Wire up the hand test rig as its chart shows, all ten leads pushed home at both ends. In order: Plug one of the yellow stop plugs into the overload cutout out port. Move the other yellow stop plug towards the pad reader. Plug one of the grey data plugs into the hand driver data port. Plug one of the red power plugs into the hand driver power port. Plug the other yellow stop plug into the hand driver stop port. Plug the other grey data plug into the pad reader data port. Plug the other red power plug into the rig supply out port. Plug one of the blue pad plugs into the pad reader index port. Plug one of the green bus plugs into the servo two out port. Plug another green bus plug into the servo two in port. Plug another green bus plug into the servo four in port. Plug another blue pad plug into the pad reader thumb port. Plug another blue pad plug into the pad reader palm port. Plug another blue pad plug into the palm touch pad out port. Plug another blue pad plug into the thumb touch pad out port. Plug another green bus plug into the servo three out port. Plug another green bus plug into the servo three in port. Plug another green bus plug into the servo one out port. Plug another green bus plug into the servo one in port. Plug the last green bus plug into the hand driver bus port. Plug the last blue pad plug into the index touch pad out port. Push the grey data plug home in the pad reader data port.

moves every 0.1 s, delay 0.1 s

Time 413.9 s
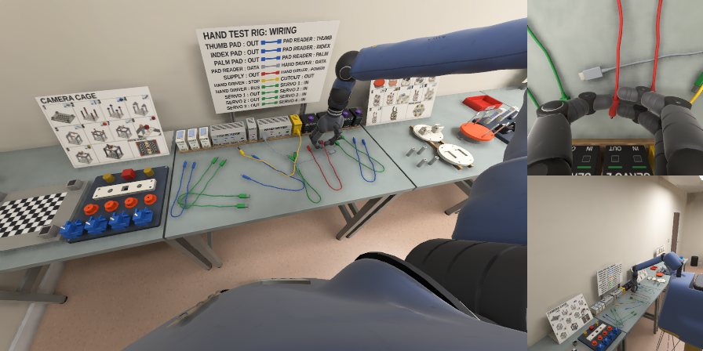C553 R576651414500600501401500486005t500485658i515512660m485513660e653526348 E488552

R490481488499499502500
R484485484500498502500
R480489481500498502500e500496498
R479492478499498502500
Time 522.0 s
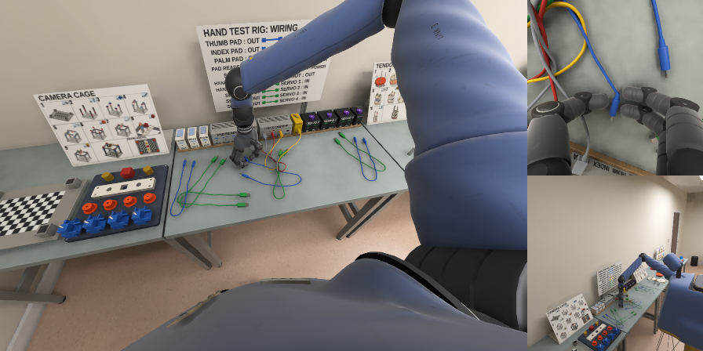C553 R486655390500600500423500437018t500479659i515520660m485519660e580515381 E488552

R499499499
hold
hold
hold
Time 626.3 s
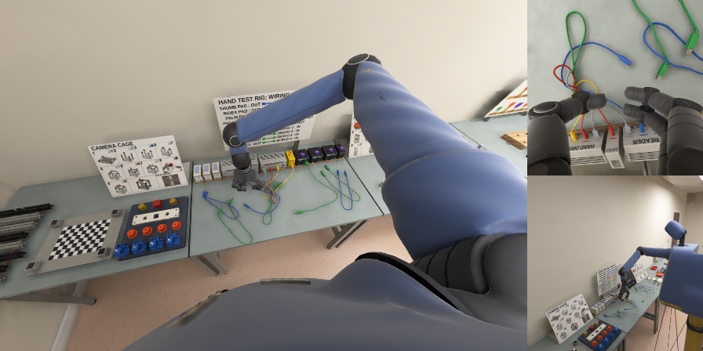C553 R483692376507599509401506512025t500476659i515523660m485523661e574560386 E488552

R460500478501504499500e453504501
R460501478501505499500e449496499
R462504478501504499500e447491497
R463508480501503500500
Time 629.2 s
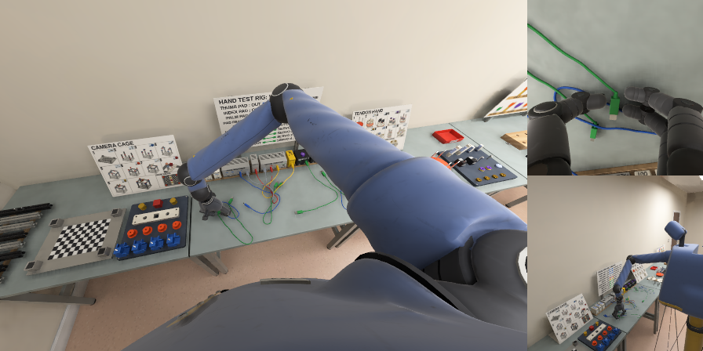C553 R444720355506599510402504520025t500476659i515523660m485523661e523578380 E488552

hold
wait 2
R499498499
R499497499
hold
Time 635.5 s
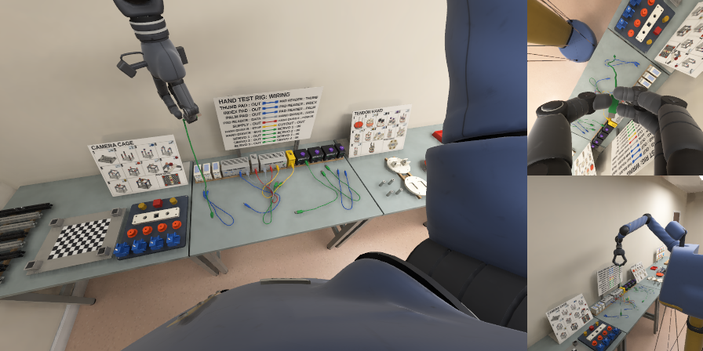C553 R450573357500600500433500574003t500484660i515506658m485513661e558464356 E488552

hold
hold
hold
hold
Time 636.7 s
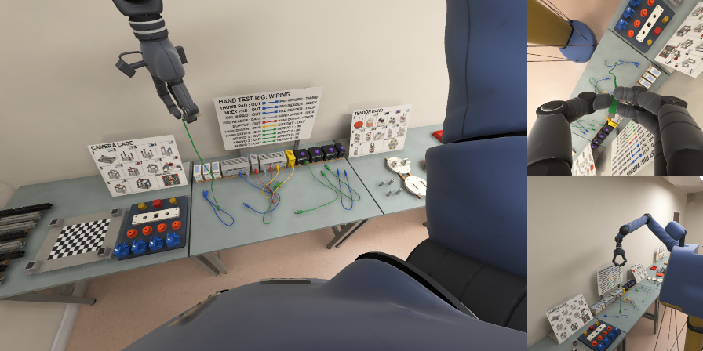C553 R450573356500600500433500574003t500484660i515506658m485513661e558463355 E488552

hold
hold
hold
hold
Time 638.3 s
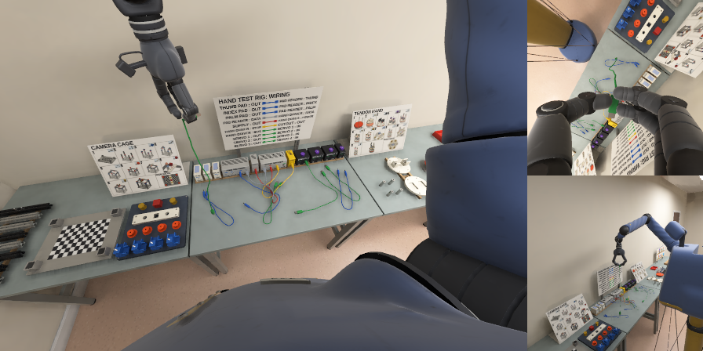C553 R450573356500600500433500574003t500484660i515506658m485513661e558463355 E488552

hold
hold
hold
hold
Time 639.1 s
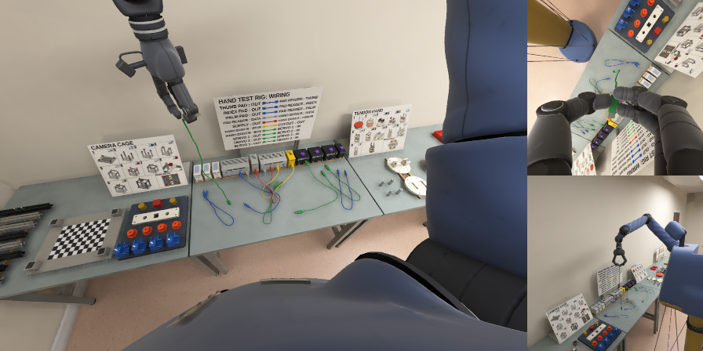C553 R450573356500600500433500574003t500484660i515506658m485513661e558463355 E488552

hold
hold
hold
hold
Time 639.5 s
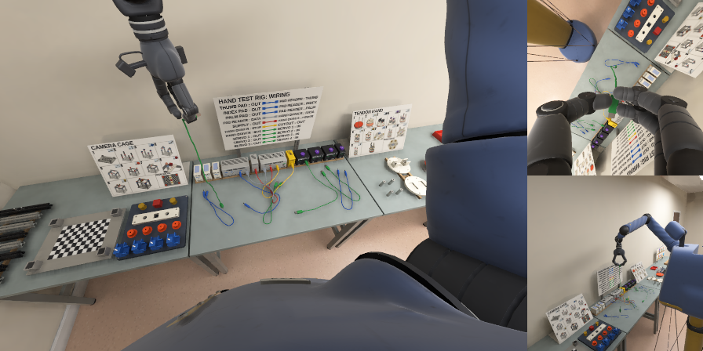C553 R450573356500600500433500574003t500484660i515506658m485513661e558463355 E488552

hold
hold
hold
hold
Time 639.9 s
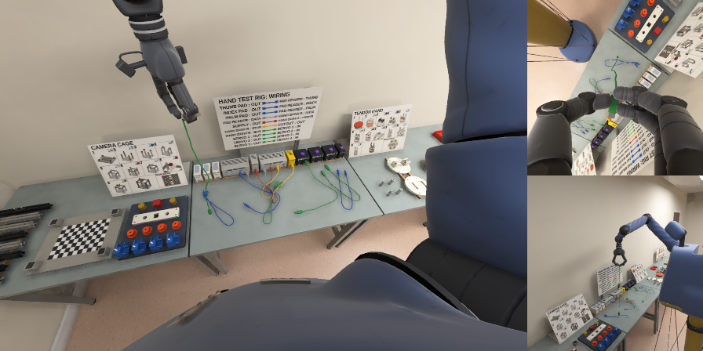C553 R450573356500600500433500574003t500484660i515506658m485513661e558463355 E488552

hold
hold
hold
hold
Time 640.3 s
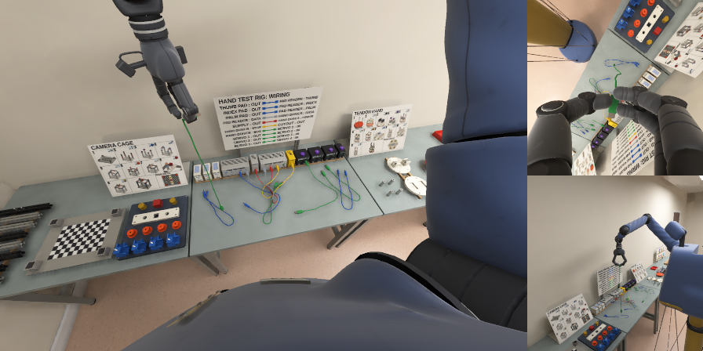C553 R450573356500600500433500574003t500484660i515506658m485513661e558463355 E488552

hold
hold
hold
hold
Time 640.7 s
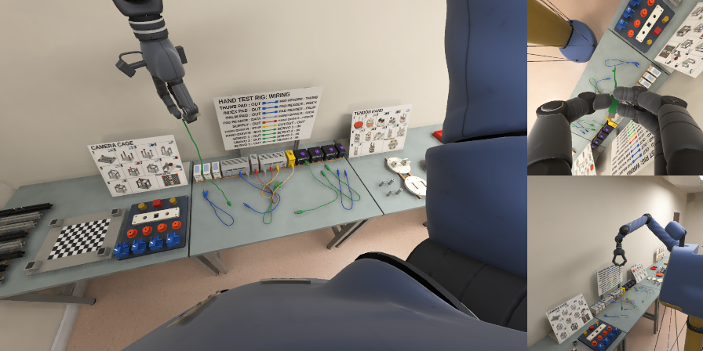C553 R450573356500600500433500574003t500484660i515506658m485513661e558463355 E488552

hold
hold
hold
Rt500507495m500491495
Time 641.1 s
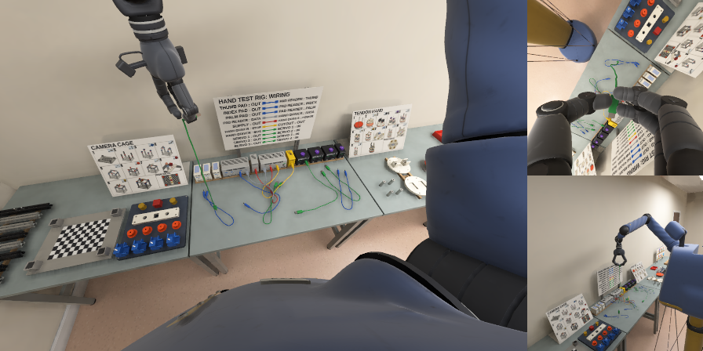C553 R450573356500600500433500574003t500484660i515506658m485513661e558463355 E488552

hold
hold
hold
hold
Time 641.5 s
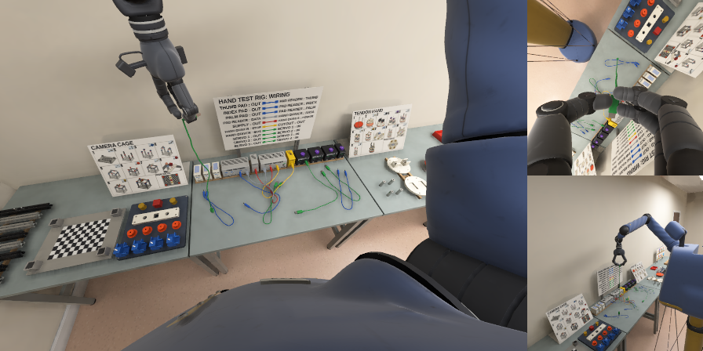C553 R450573356500600500433500574003t500484659i515506658m485514661e558463355 E488552

hold
hold
hold
hold
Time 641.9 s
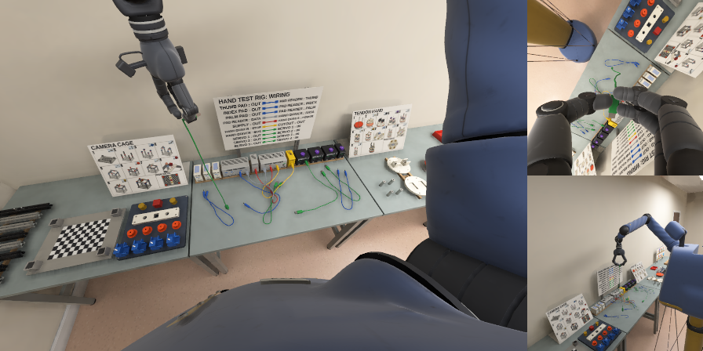C553 R450573356500600500433500574003t500484659i515506658m485514661e558463355 E488552

hold
hold
hold
hold
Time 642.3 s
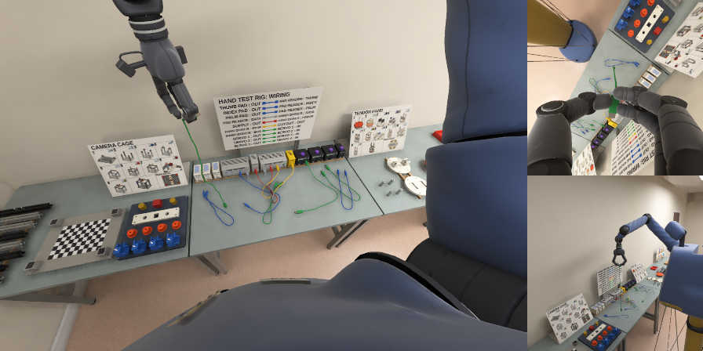C553 R450573356500600500433500574003t500484659i515506658m485514661e558463355 E488552

hold
hold
hold
hold
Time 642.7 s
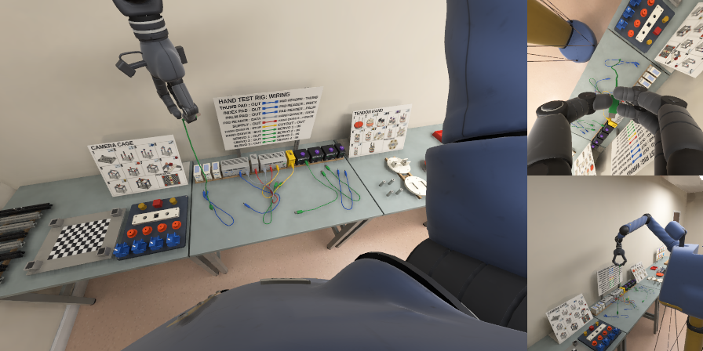C553 R450573356500600500433500574003t500484659i515506658m485514661e558463355 E488552

hold
hold
hold
hold
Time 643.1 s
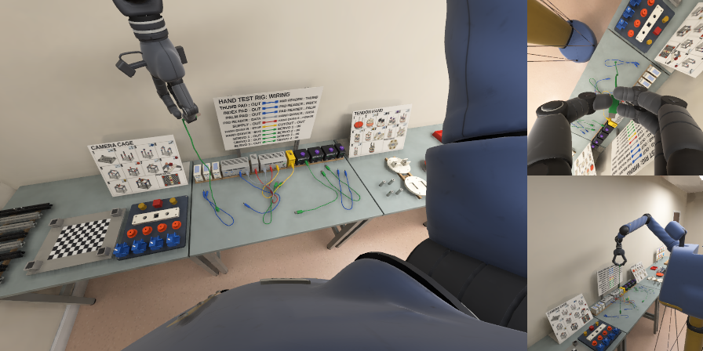C553 R450573356500600500433500574003t500484659i515506658m485514661e558463355 E488552

hold
hold
hold
hold
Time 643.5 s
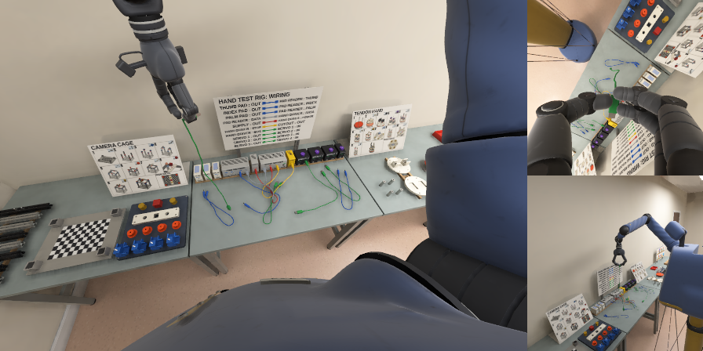C553 R450573356500600500433500574003t500484659i515506658m485514661e558463355 E488552

hold
hold
hold
hold
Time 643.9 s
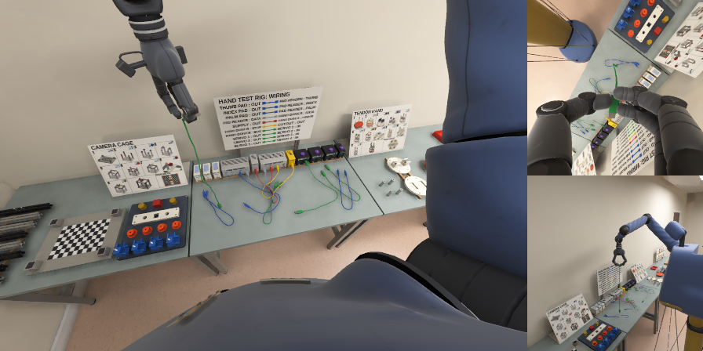C553 R450573356500600500433500574003t500484659i515506658m485514661e558463355 E488552

hold
hold
Rt500506497m500489494
hold
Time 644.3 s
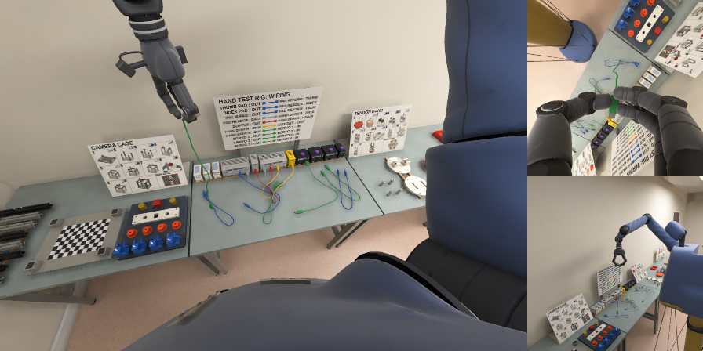C553 R450573356500600500433500574003t500484659i515506658m485514661e558463355 E488552

hold
hold
hold
hold
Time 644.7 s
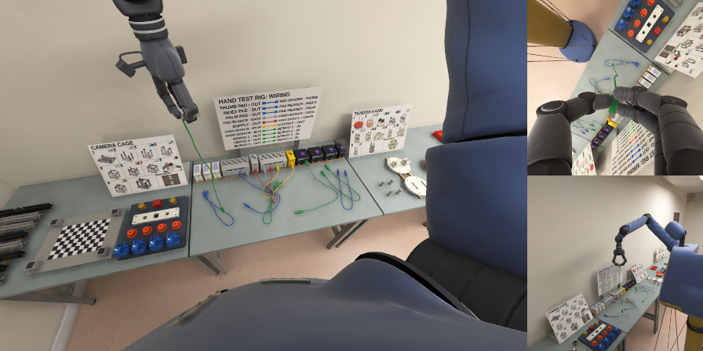C553 R450573356500600500433500574003t500484660i515506658m485513661e558463355 E488552

hold
hold
hold
hold
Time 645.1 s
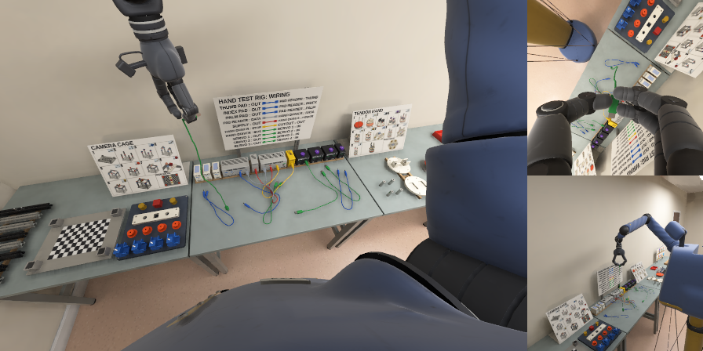C553 R450573356500600500433500574003t500484660i515506658m485513661e558463355 E488552

hold
hold
hold
hold
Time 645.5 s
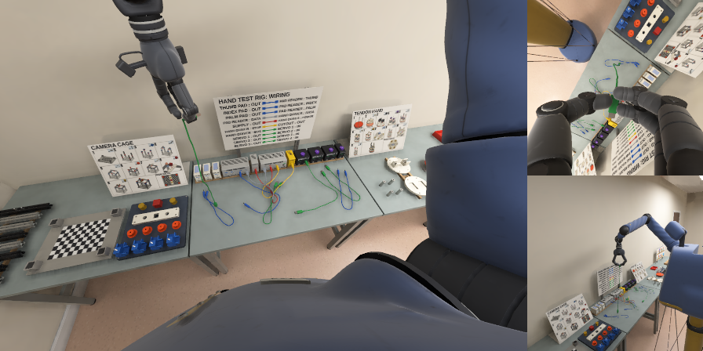C553 R450573356500600500433500574003t500484660i515506658m485513661e558463355 E488552

hold
hold
hold
hold
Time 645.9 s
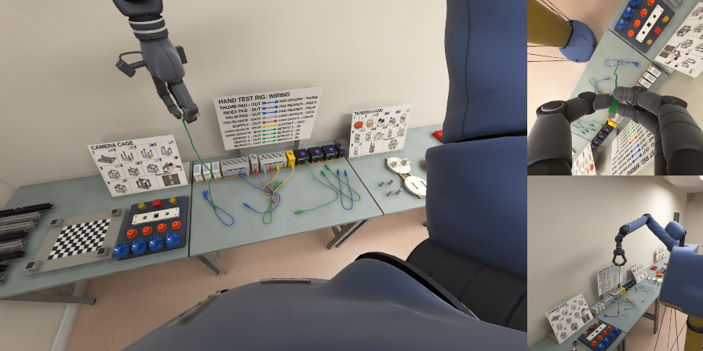C553 R450573356500600500433500574003t500484660i515506658m485513661e558463355 E488552

hold
hold
hold
hold
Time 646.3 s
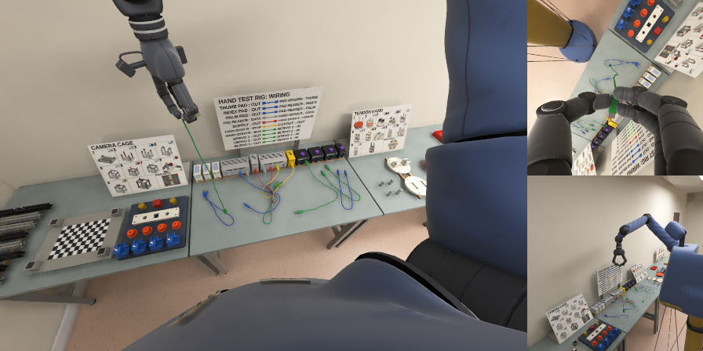C553 R450573356500600500433500574003t500484660i515506658m485513661e558463355 E488552

hold
hold
hold
hold
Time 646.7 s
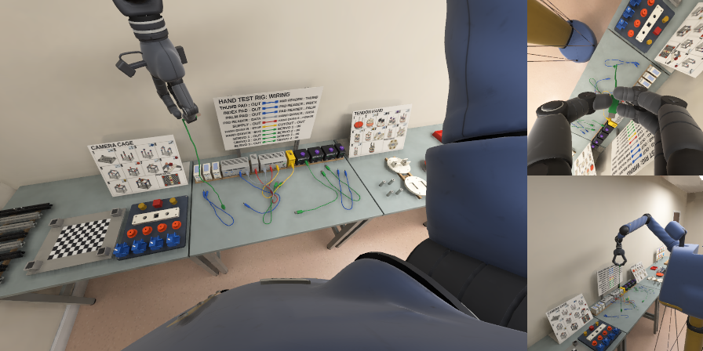C553 R450573356500600500433500574003t500484660i515506658m485513661e558463355 E488552

hold
hold
hold
hold
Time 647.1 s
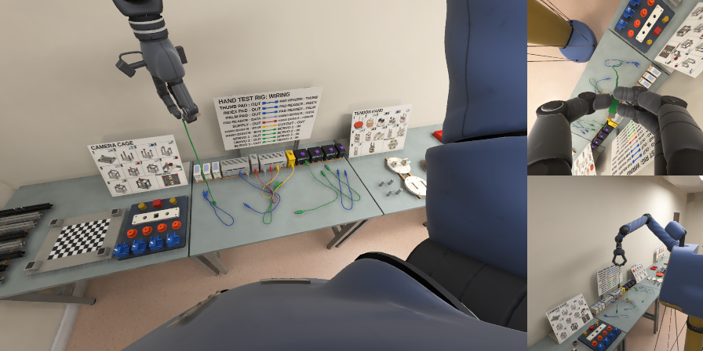C553 R450573356500600500433500574003t500484660i515506658m485513661e558463355 E488552

hold
hold
hold
hold
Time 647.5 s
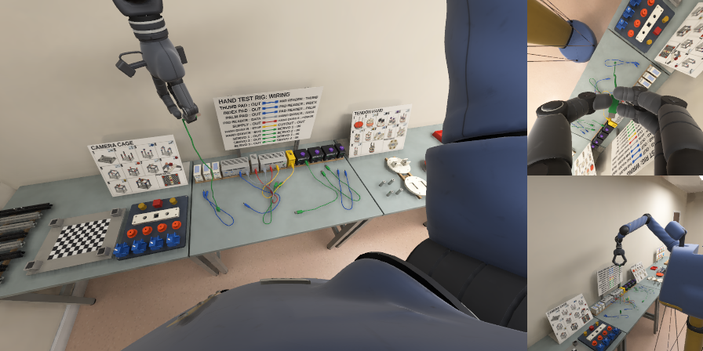C553 R450573356500600500433500574003t500484660i515506658m485513661e558463355 E488552

hold
hold
hold
hold
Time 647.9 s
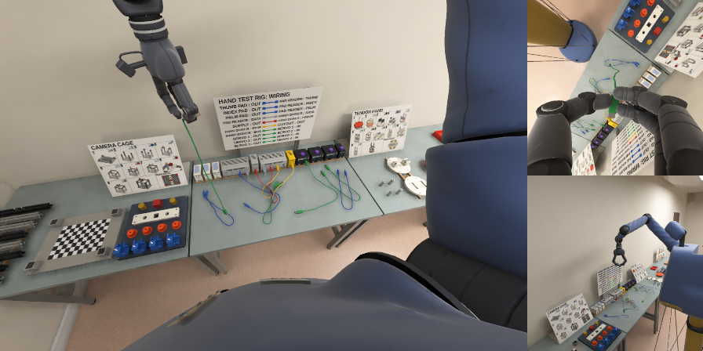C553 R450573356500600500433500574003t500484660i515506658m485513661e558463355 E488552

hold
hold
hold
hold
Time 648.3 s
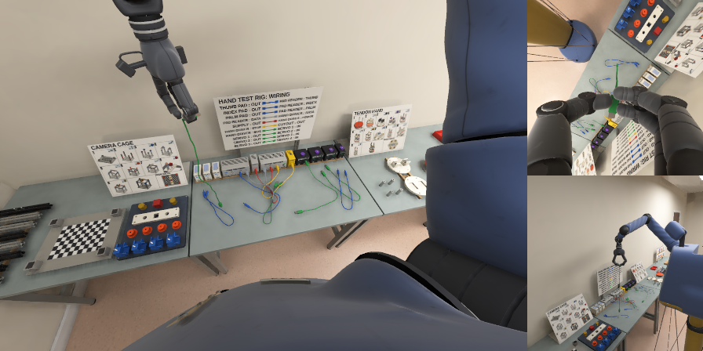C553 R450573356500600500433500574003t500484660i515506658m485513661e558463355 E488552

hold
hold
hold
hold
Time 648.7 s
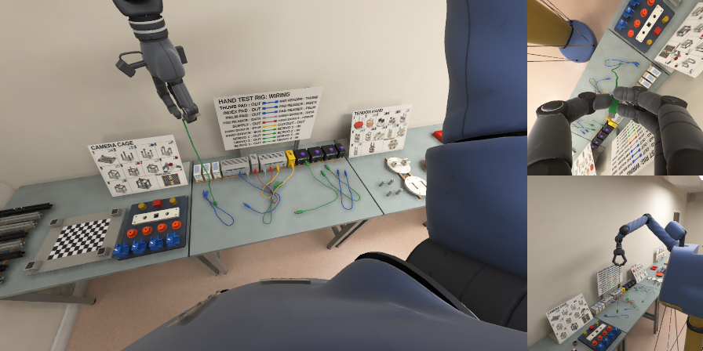C553 R450573356500600500433500574003t500484660i515506658m485513661e558463355 E488552

hold
hold
hold
hold
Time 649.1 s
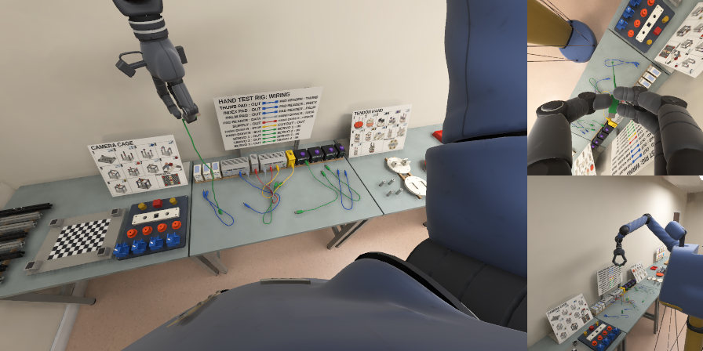C553 R450573356500600500433500574003t500484660i515506658m485513661e558463355 E488552

hold
hold
hold
hold
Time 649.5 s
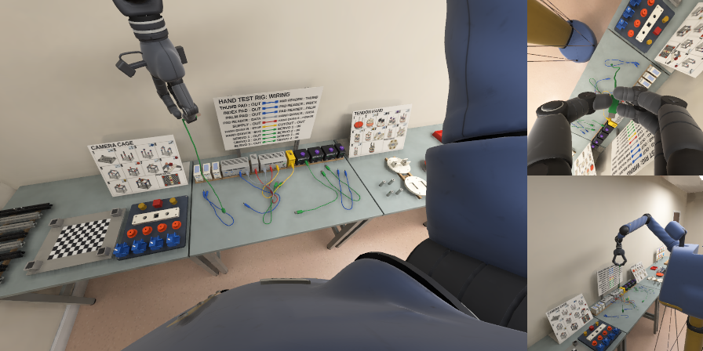C553 R450573356500600500433500574003t500484660i515506658m485513661e558463355 E488552

hold
hold
hold
hold
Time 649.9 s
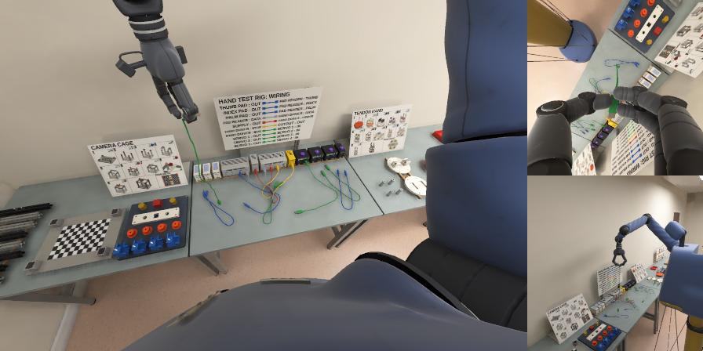C553 R450573356500600500433500574003t500484660i515506658m485513661e558463355 E488552

hold
hold
hold
hold
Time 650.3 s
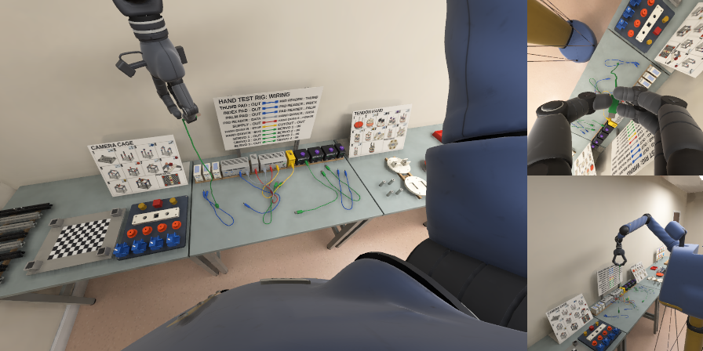C553 R450573356500600500433500574003t500484660i515506658m485513661e558463355 E488552

hold
hold
hold
hold
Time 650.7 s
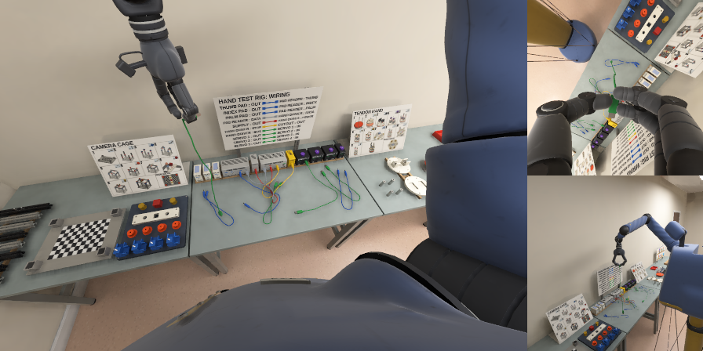C553 R450573356500600500433500574003t500484660i515506658m485513661e558463355 E488552

hold
hold
hold
hold
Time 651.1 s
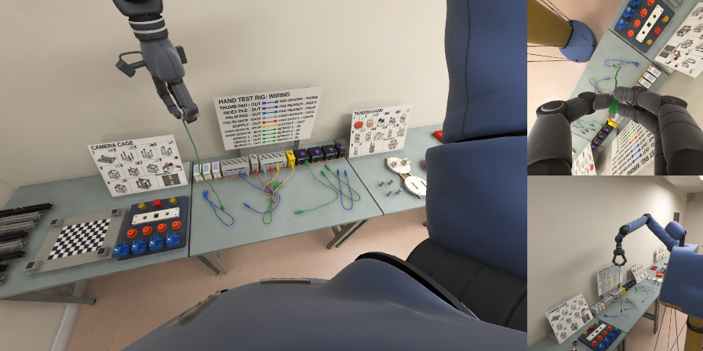C553 R450573356500600500433500574003t500484660i515506658m485513661e558463355 E488552

hold
hold
hold
hold
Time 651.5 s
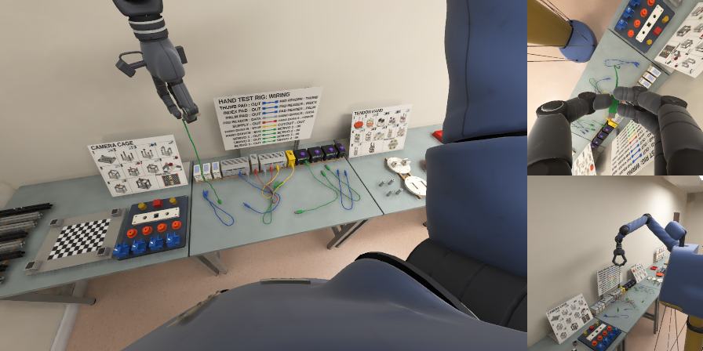C553 R450573356500600500433500574003t500484660i515506658m485513661e558463355 E488552

hold
hold
hold
hold
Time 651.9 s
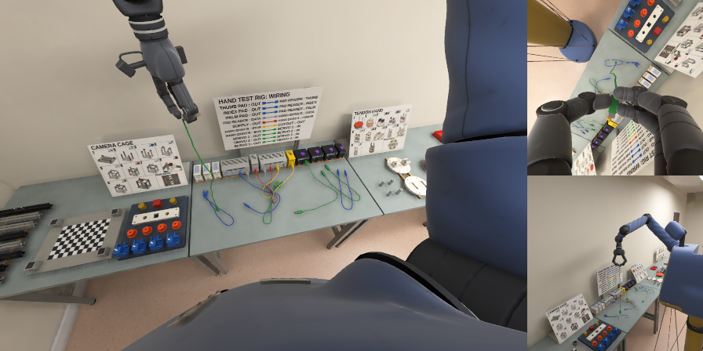C553 R450573356500600500433500574003t500484660i515506658m485513661e558463355 E488552

hold
hold
hold
hold
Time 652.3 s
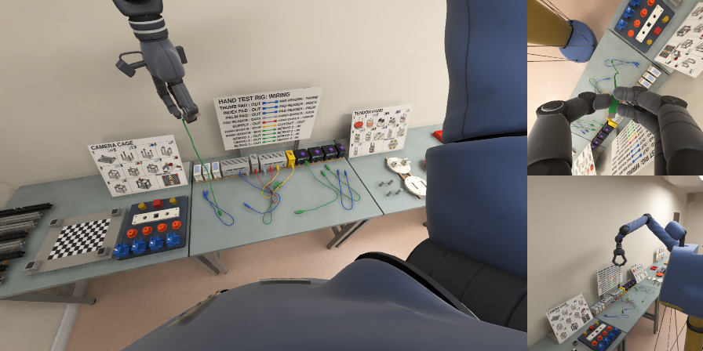C553 R450573356500600500433500574003t500484660i515506658m485513661e558463355 E488552

hold
hold
hold
hold
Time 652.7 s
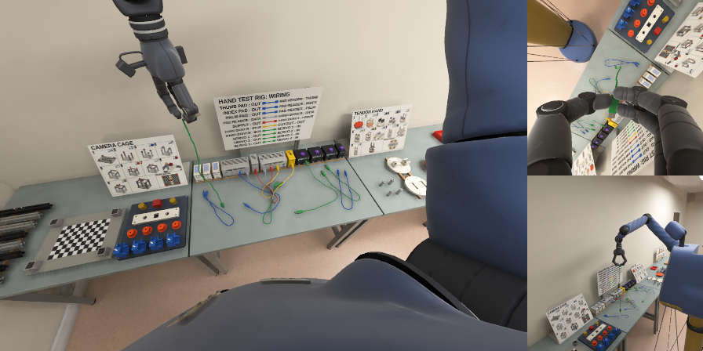C553 R450573356500600500433500574003t500484660i515506658m485513661e558463355 E488552

hold
hold
hold
hold
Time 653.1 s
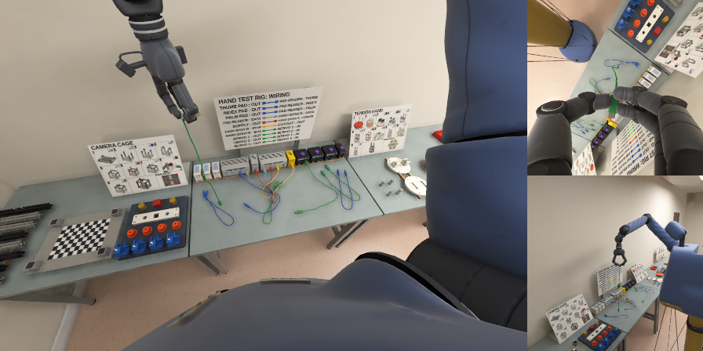C553 R450573356500600500433500574003t500484660i515506658m485513661e558463355 E488552

hold
hold
hold
hold
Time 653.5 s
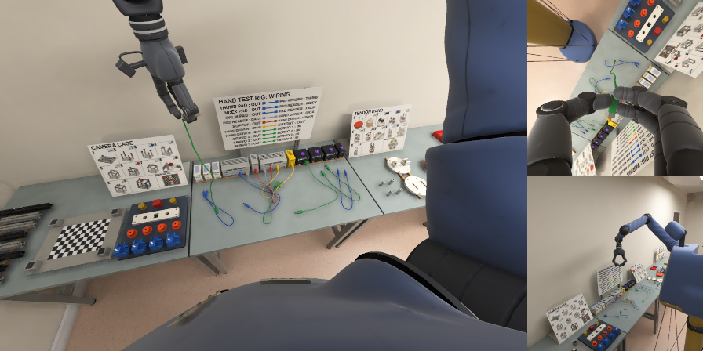C553 R450573356500600500433500574003t500484660i515506658m485513661e558463355 E488552

hold
hold
hold
hold
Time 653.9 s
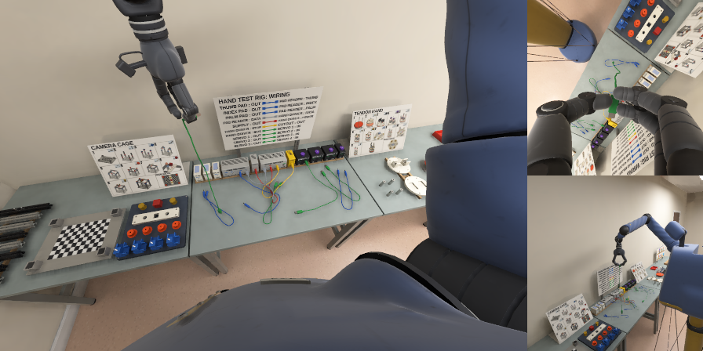C553 R450573356500600500433500574003t500484660i515506658m485513661e558463355 E488552

hold
hold
hold
hold
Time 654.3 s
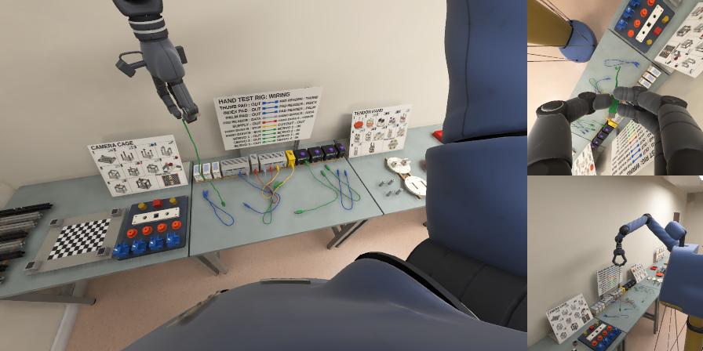C553 R450573356500600500433500574003t500484660i515506658m485513661e558463355 E488552

hold
hold
hold
hold
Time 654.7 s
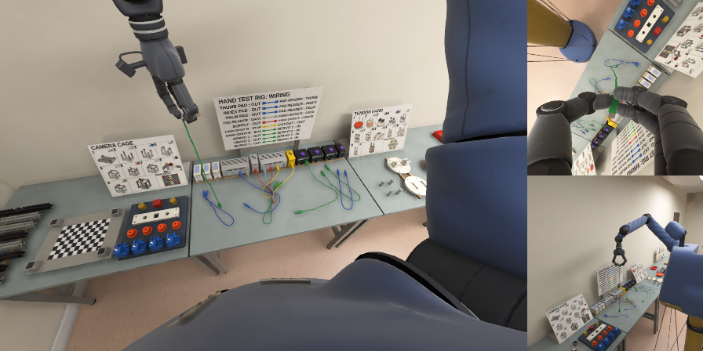C553 R450573356500600500433500574003t500484660i515506658m485513661e558463355 E488552

hold
hold
hold
hold
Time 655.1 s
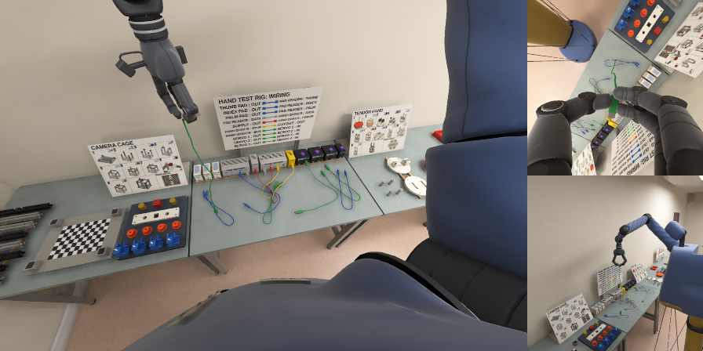C553 R450573356500600500433500574003t500484660i515506658m485513661e558463355 E488552

hold
hold
hold
hold
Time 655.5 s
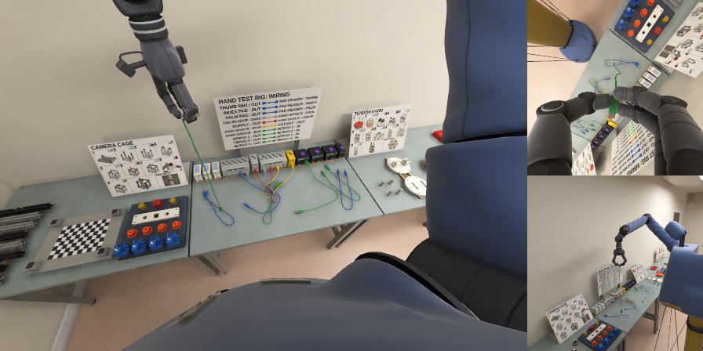C553 R450573356500600500433500574003t500484660i515506658m485513661e558463355 E488552

hold
hold
hold
hold
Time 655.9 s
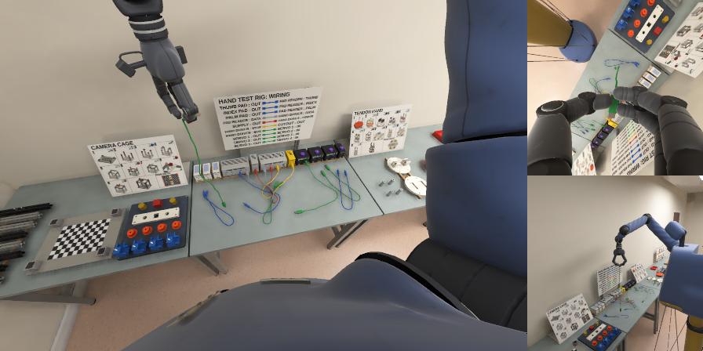C553 R450573356500600500433500574003t500484660i515506658m485513661e558463355 E488552

hold
hold
hold
hold
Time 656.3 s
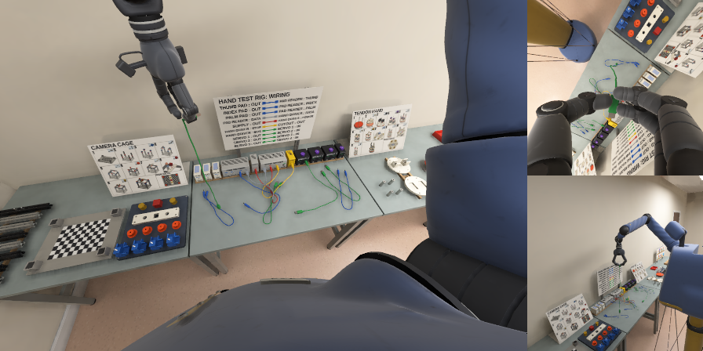C553 R450573356500600500433500574003t500484660i515506658m485513661e558463355 E488552

hold
hold
hold
hold
